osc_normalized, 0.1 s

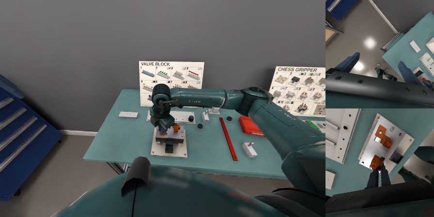R 397 -61 960, 0 0 -100, -88 -47 0, 9. L 403 400 1210, 24 8 -97, 34 -94 0, 110. Base. Head -10 45. Camera 109 -14 1396, 70 -12 -71, -17 -98 0

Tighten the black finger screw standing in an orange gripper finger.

[0.004, 0.003, 0.000, -0.002, 0.001, -0.321, 0.99, 0.000, 0.000, 0.000, 0.000, 0.000, 0.000, -1.00, 0.000, 0.000, 0.000, 0.000, 0.000]
